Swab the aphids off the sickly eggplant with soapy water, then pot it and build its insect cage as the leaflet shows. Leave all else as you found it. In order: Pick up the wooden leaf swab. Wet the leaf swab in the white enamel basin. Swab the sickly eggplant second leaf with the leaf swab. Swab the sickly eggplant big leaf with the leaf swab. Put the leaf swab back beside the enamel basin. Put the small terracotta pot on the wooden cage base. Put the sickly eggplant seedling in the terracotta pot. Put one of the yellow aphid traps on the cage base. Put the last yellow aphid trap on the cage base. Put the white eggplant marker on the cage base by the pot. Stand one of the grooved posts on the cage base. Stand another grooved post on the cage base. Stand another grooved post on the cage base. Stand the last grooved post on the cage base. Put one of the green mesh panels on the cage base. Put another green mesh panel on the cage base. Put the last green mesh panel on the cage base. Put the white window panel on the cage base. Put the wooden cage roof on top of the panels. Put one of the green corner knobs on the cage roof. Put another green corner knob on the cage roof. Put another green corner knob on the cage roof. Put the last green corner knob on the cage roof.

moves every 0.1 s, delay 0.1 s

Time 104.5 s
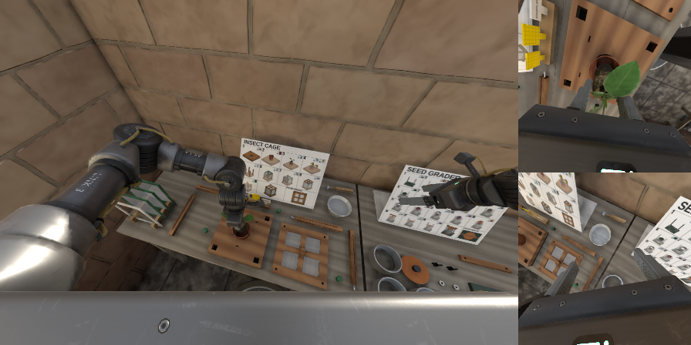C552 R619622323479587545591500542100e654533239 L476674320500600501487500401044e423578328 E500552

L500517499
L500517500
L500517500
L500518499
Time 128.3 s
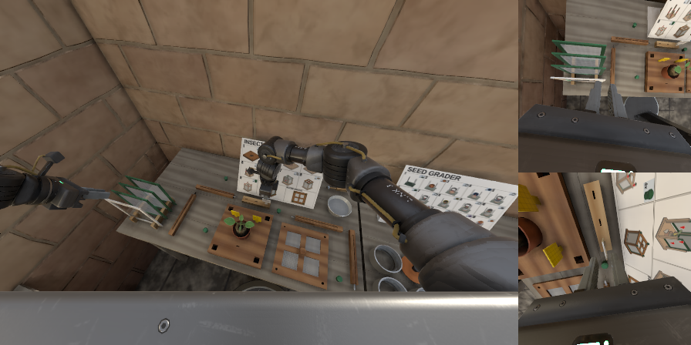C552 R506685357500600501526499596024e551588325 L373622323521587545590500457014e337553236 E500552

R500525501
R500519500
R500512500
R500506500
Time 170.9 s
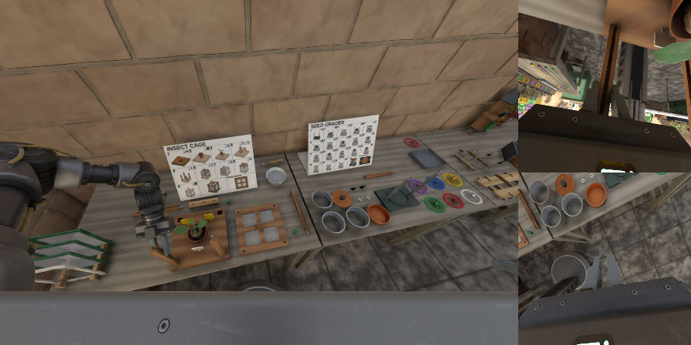C552 R647623273500594534600500500011e643533192 L411668288515570430598500521021e371572308 E500552

hold
hold
L500500500
hold
hold
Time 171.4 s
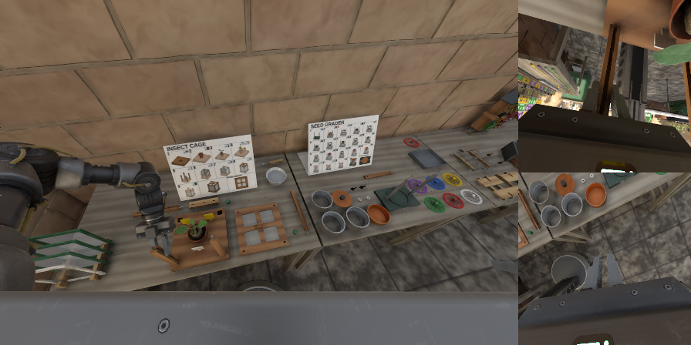C552 R647623273500594534600500500011e643533192 L411668287515570430598500521021e371572308 E500552

hold
R500500500500500500527 L500500501500500500517
hold
hold
hold
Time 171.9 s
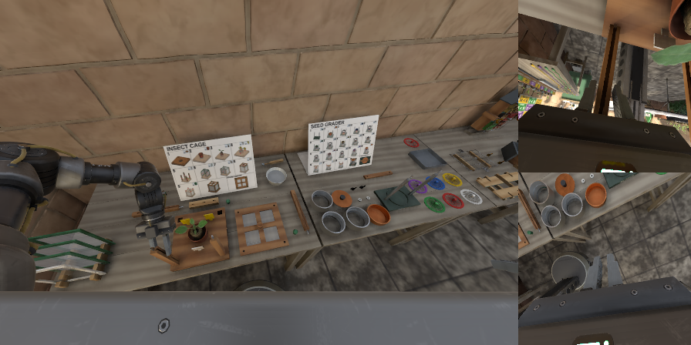C552 R647623273500594534600500500019e643533192 L411668288515570430598500521038e371572308 E500552

hold
hold
R500497503501499500500 L499497501
R498492512502496499500 L499490505
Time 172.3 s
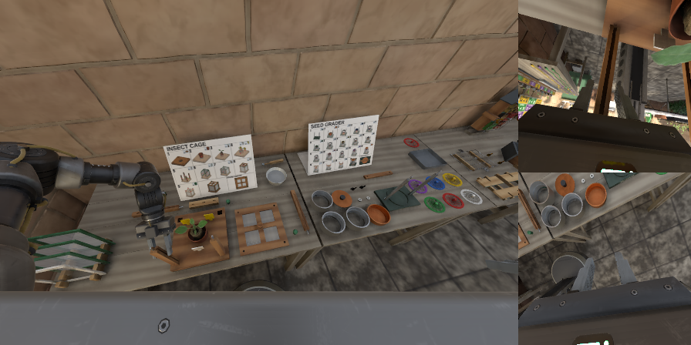C552 R647623273500594534600500500038e643533192 L411668288515570430598500521038e371572308 E500552

R496490525504492497500 L498481510
R492493541507487496500 L497474515
R488499552509484495500 L495470518503501499500
R483506557510483495500 L492468519509503497500
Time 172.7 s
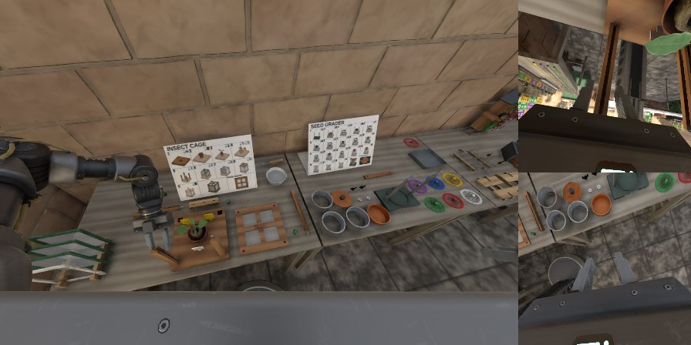C552 R645620285498591541599496513038e648536201 L410660292515571431598500521038e370565308 E500552

R479511556511483495500 L487470518516505495500
R476514555512484496500 L484474517521506494500
R473515553512485496500 L481477516525507493500e465472461
R471514550512486496500e510522539 L478479517526508493500
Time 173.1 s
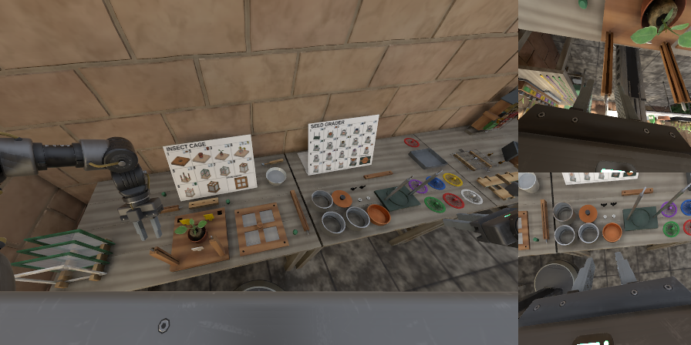C552 R636625308493584553593486535038e654544217 L405648300516584449599489512038e357553296 E500552

R468513547512487497500 L476480518526509494500e468482452
R467514545513489498500 L475480518526510496500
R466513544513490498500 L476479519526510497500
R462518542513491498500 L476482517526510497500
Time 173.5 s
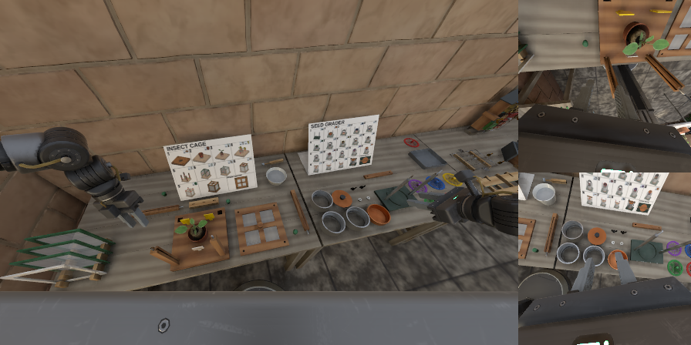C552 R621631330485573566584474548038e656551233 L394639308519597485597480490038e345548276 E500552

R458520540513493499500 L476480518527510498500
R455521536512495500500 L475479519527510500500
R454521530511496500500 L475478520527509501500
R453523525511498500500e489533544 L476479521527509501500
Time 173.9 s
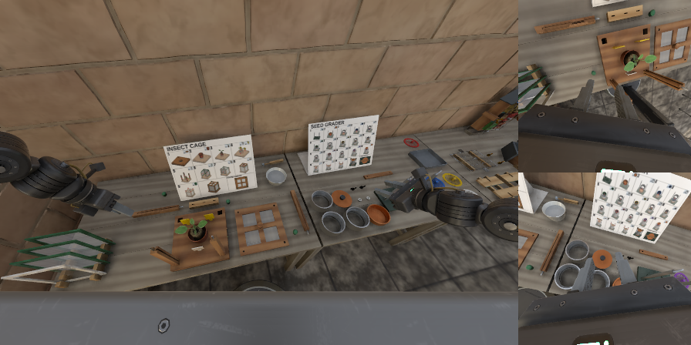C552 R606639344479563575579466550038e655563252 L385631315520597515595485472038e338551252 E500552

R453525520510501501500e484537545 L477481518524509502500
R453527516509504501500 L478482515520507502500
R453530511507506502500 L482485512514504502500
R455534504504508502500 L488490508507502501500
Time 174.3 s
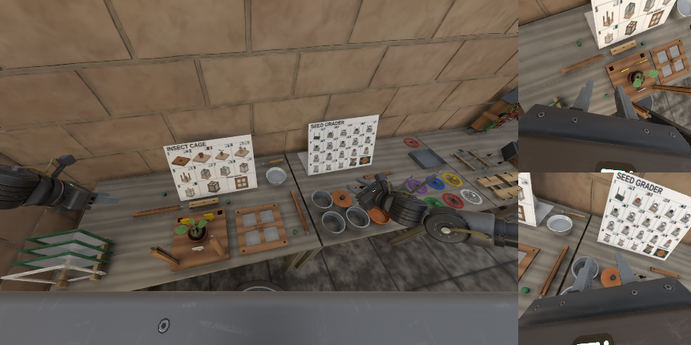C552 R584650352481551584581460543038e646580270 L375623322521587544591499458038e337556236 E500552

R457537497502510502500 L494494504
R458539489499511502500e459559520 L497497502
R460540481496512502500e456557514
R463541474493512502500e455554506
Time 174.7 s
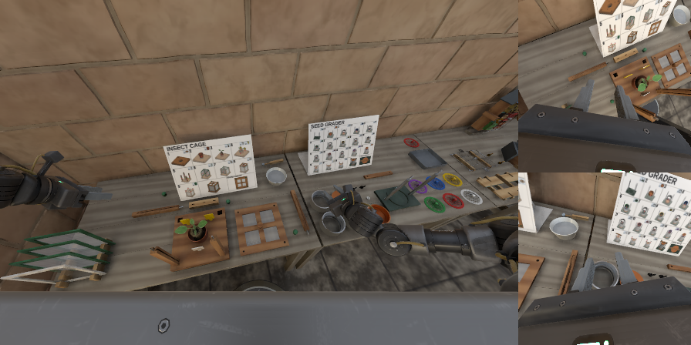C552 R568663350490551585587463533038e630603278 L373621323521587545590500457038e337556235 E500552

R466542468491512502500e456550499
R469541467489511502500e458544496
R472539470489510502500e462536495
R480533480492507502500e472524495 L501500500
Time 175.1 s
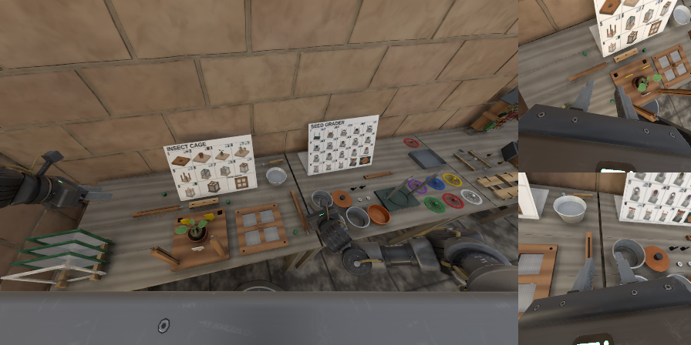C552 R555680338501562578592469524038e614621278 L373621324521587545591500458038e337556235 E500552

R488526489495505502500
R494518495496503501500
R497510498
R499504499
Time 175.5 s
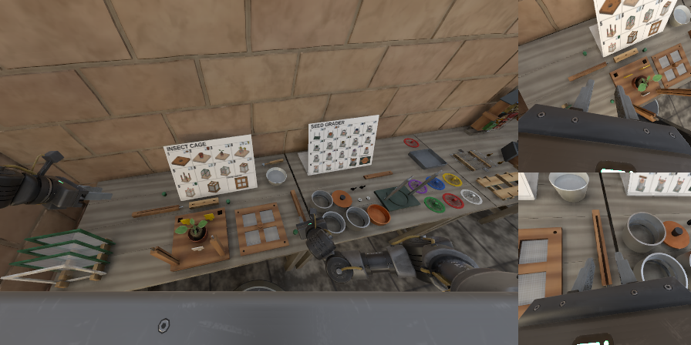C552 R550690334504568574594473520038e609625276 L373621323521587545591500458038e337556235 E500552

hold
hold
hold
R501508504
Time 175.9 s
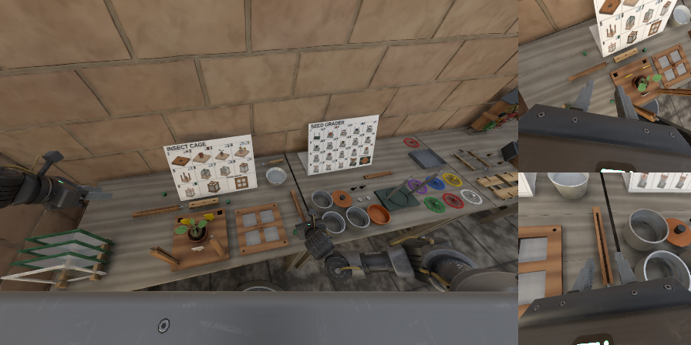C552 R550691333504568573594473520038e609625276 L373621323521587545591500458038e337556235 E500552

R502516507
R502522510
R501523511
R501522511
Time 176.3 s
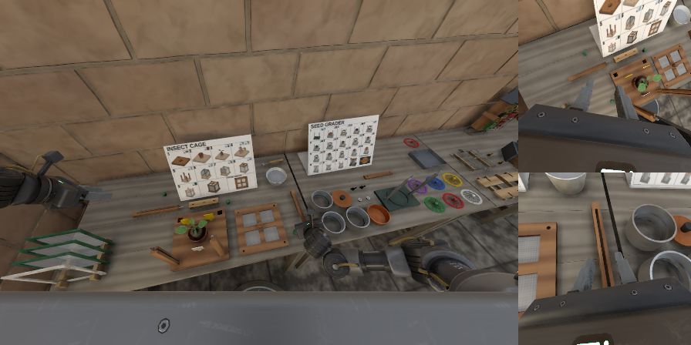C552 R550699337505568573594472520038e607627275 L373621323521587545591500458038e337556235 E500552

R501519510e494502502
R501514507499500500500
R500508505
R501504502
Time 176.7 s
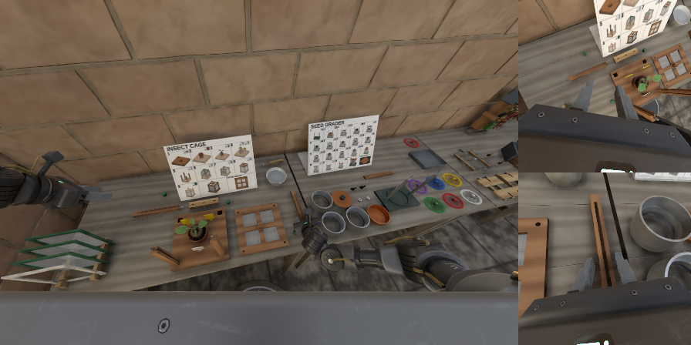C552 R550705340505568573594473520038e605628276 L373621323521587545591500458038e337556235 E500552

hold
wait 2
R500500500500500500471
hold
hold
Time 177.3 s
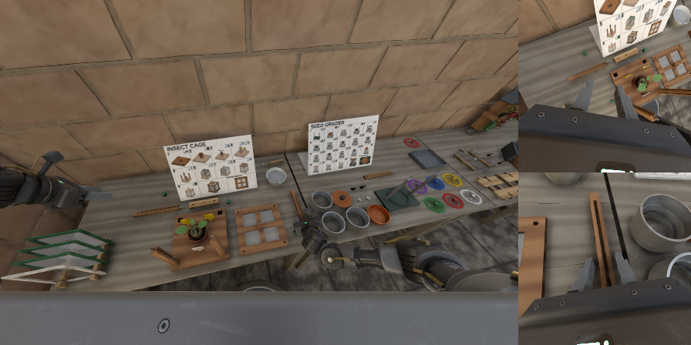C552 R551705341505568573594473520038e605628276 L373621323521587545591500458038e337556235 E500552

hold
hold
R500500500
R500498500
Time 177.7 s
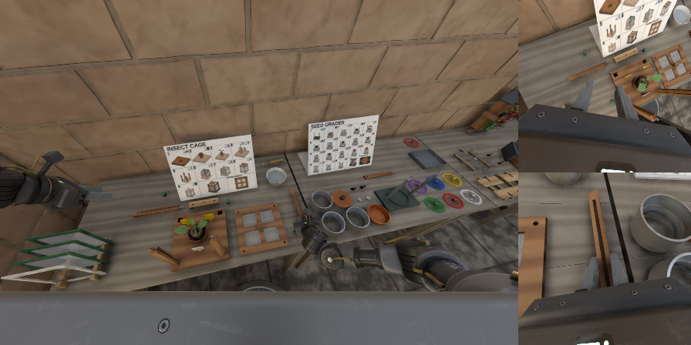C552 R550705341505568573594473520022e605628276 L373621323521587545591500458038e337556235 E500552

R500490499
R499480499
R494471500500498498500
R488467502500494495500e502490516
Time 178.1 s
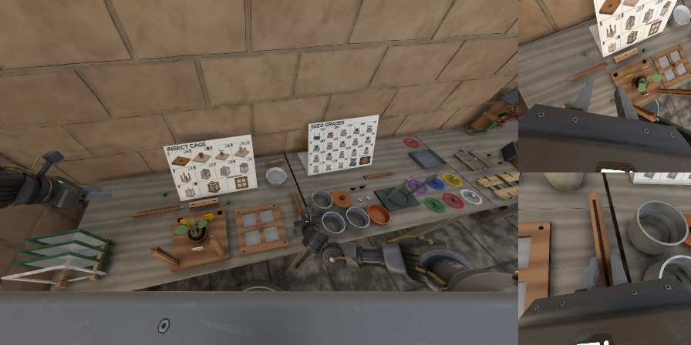C552 R549698340504568573594472521022e607626277 L373621323521587545591500458038e337556235 E500552

R478467503500488488500e493490525
R470471502499483483500e484490532
R466475501499479480500
R467479501499478479500
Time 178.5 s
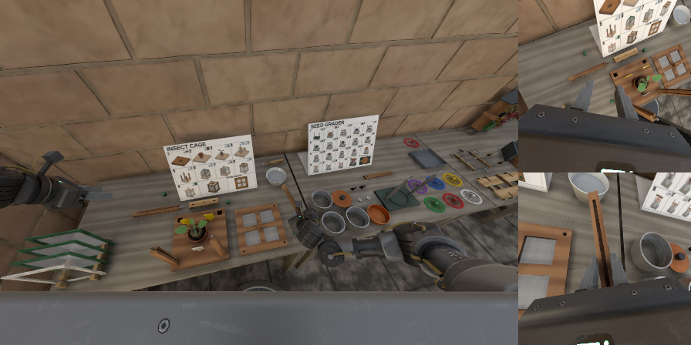C552 R539686341502569573579454541022e602621289 L373621323521587545591500458038e337556235 E500552

R468483501499478479500
R468485501499478479500
R468486501499478479500
R467486501500477480500
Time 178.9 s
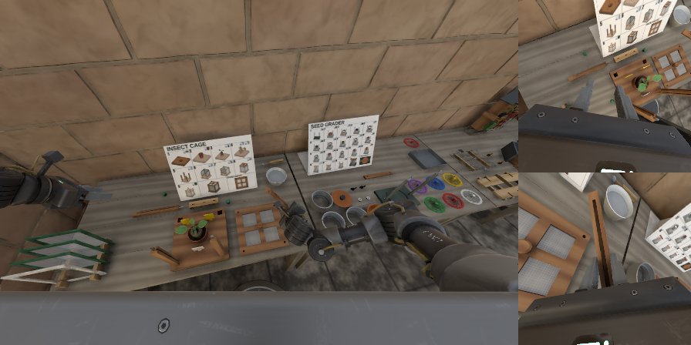C552 R525679341500569572545435562022e592616301 L373621323521587545591500458038e337556235 E500552

R466487500500478480500
R466486499500478480500
R465485498500478480500
R465485497500477480500
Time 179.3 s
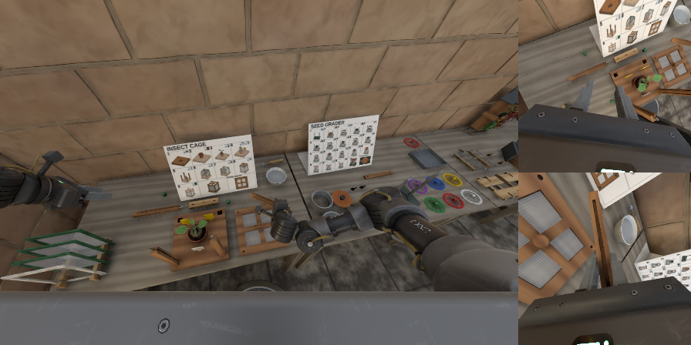C552 R510673341497570572498428570022e583613307 L373621323521587545591500458038e337556235 E500552

R465486499501477480500
R466487501501478480500
R466487502501478480500
R465485501501477481500
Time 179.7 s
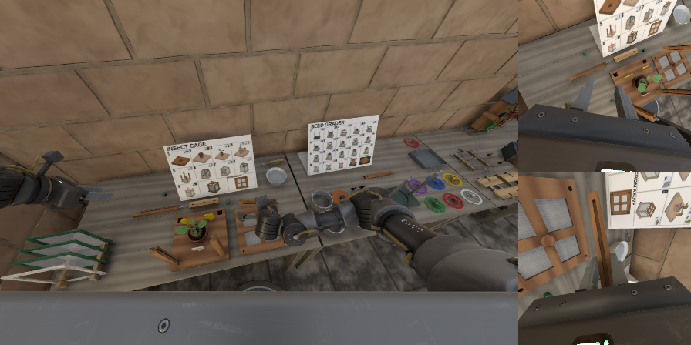C552 R497668341495570571461433563022e575616307 L373621323521587545591500458038e337556235 E500552

R466485501502477481500
R467486500502477481500
R466487501503477480500
R466488502503478480500
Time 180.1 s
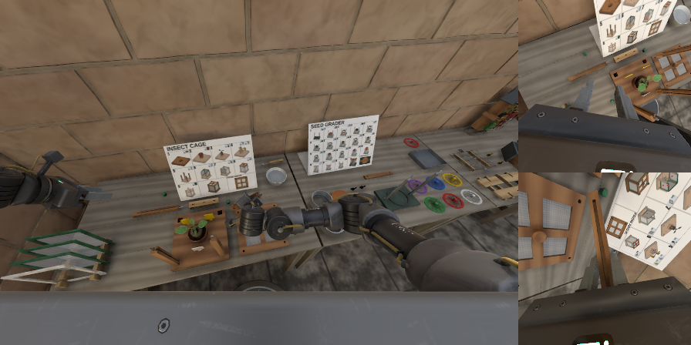C552 R483663342491570570426448543022e565619305 L373621323521587545591500458038e337556235 E500552

R466488503503478481500
R465489501502477481500
R464489500503477481500
R463489500503477480500
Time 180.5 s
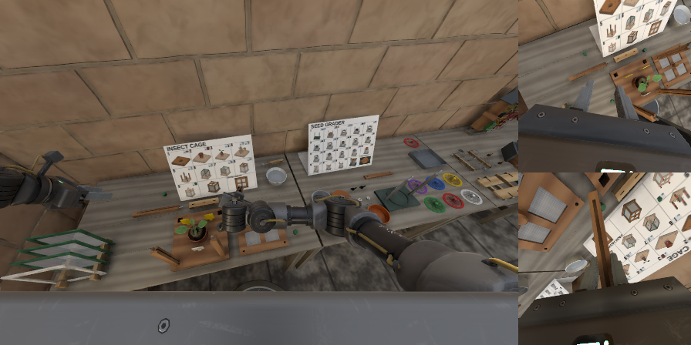C552 R467658342488570570404474509022e553620304 L373621323521587545591500458038e337556235 E500552

R462490501504477481500
R461494500503478482500
R465500501503484486500
R471506500502490491500
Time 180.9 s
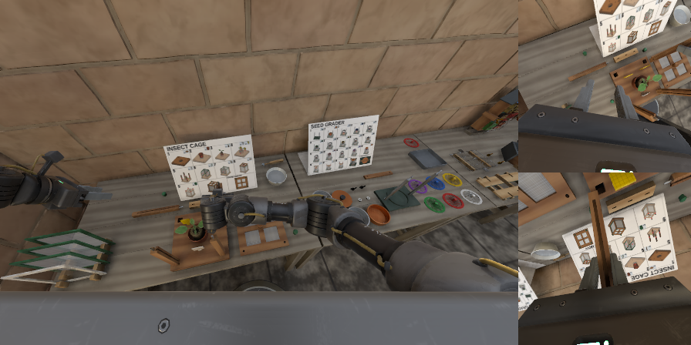C552 R453656343486571569401496484022e538617303 L373621323521587545591500458038e337556235 E500552

R482509499501495496500
R492508499
R499505500
hold
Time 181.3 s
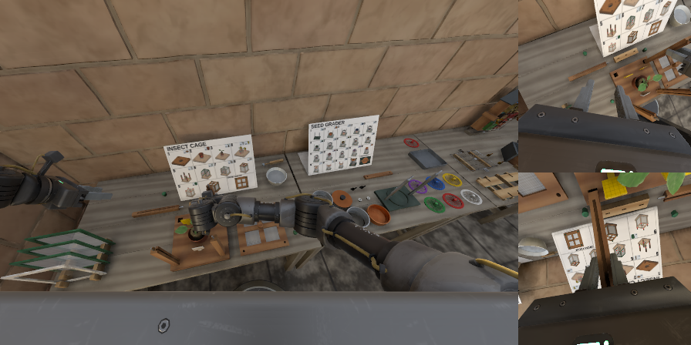C552 R448659343486571569402500480022e534615303 L373621323521587545591500458038e337556235 E500552

hold
hold
hold
R500501500
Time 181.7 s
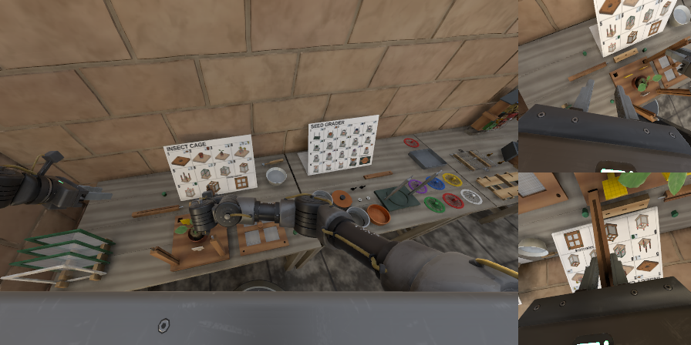C552 R448659343486571569402500480022e534615303 L373621323521587545591500458038e337556235 E500552

R500502501
R500504502
R499504503
R499504502
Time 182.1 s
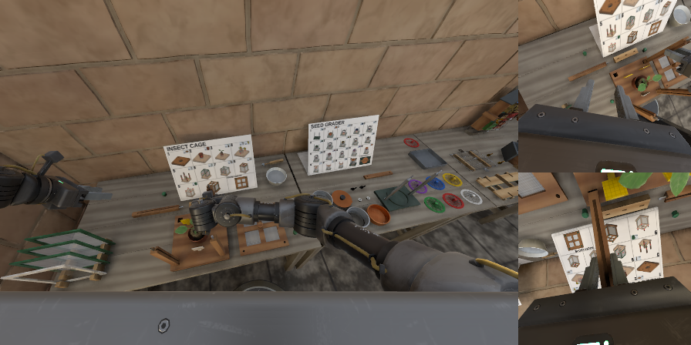C552 R448661344486571569402500480022e533615303 L373621323521587545591500458038e337556235 E500552

R500503501
R501504500
R502503500
R501503500
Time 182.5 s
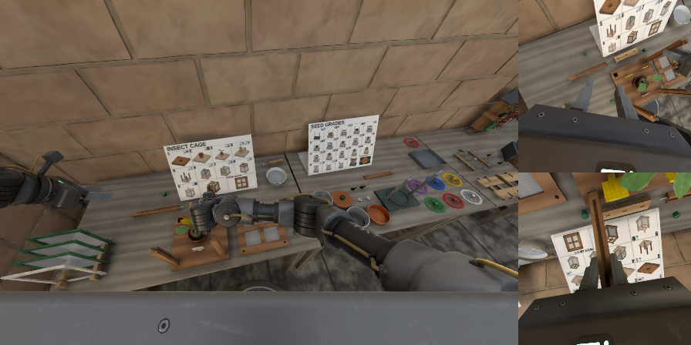C552 R448662344486571569402500480022e533615303 L373621323521587545591500458038e337556235 E500552

R501502501
R501503501
R501504500
R500505500
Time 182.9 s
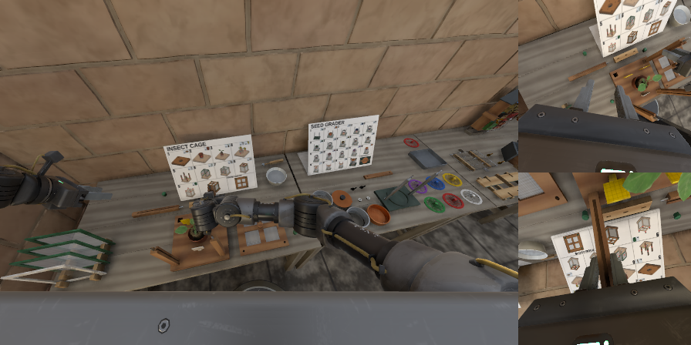C552 R448664344485571569402500480022e533615303 L373621323521587545591500458038e337556235 E500552

R500505500
R500505500
R500504499
R500504499
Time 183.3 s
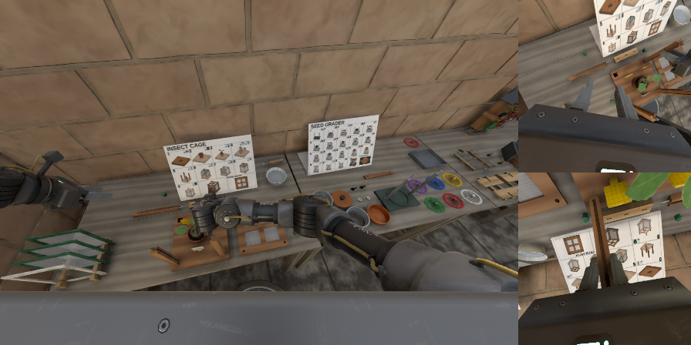C552 R448666344486571569402500480022e533615302 L373621323521587545591500458038e337556235 E500552

R500505499
R501505499
R501505499
R501504499
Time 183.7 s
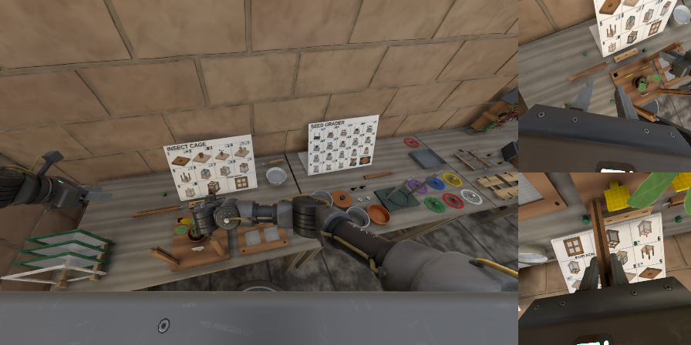C552 R448668344486570570402500480022e532615302 L373621323521587545591500458038e337556235 E500552

R501503500
R501502500
R501502500
hold
R500500500500500500500
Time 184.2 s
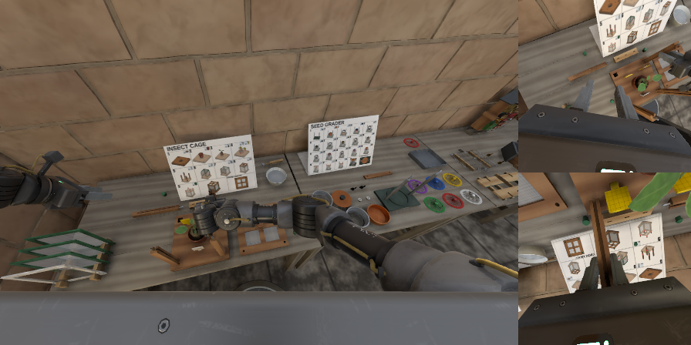C552 R448668344486570570402500480021e532615302 L373621323521587545591500458038e337556235 E500552

hold
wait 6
R500500500500500500527
hold
hold
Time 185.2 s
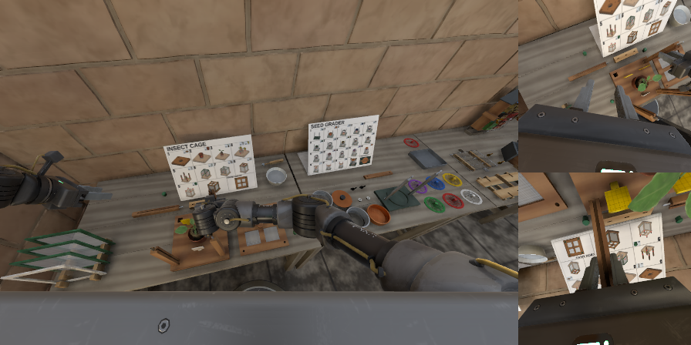C552 R448668344486570570402500480021e532615302 L373621323521587545591500458038e337556235 E500552

hold
hold
hold
hold
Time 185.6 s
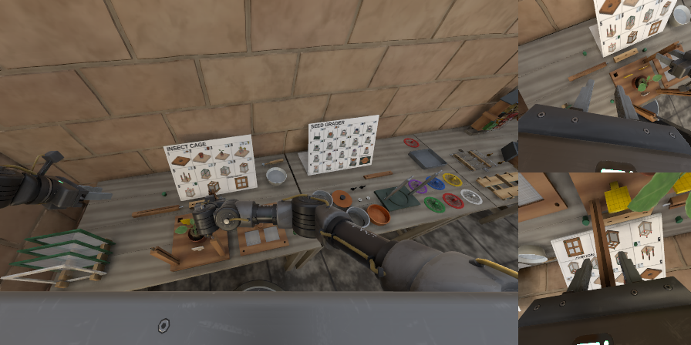C552 R448668344486570570402500480048e532615302 L373621323521587545591500458038e337556235 E500552

R502495497
R503488493499500500500
R503479488
R503472485
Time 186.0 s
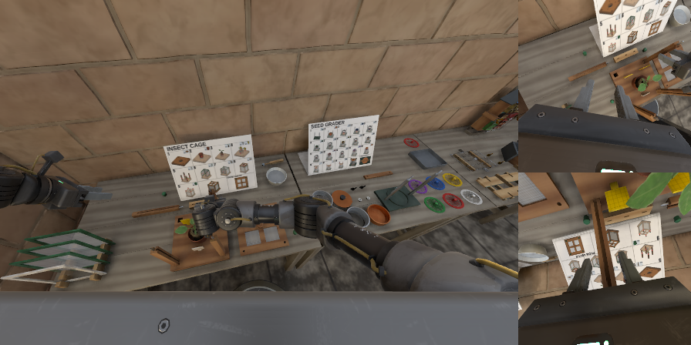C552 R449664341486571569402500480048e534616302 L373621323521587545591500458038e337556235 E500552

R502465486
R502458491
R501453497
R501449501
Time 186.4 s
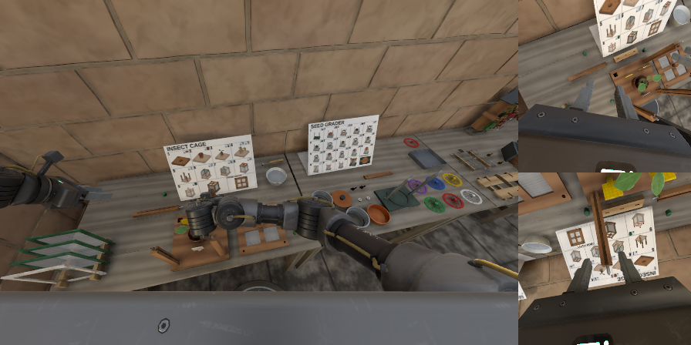C552 R450644337485571569402499480048e534617301 L373621323521587545591500458038e337556235 E500552

R501454503
R500462504
R500474503
R499484501
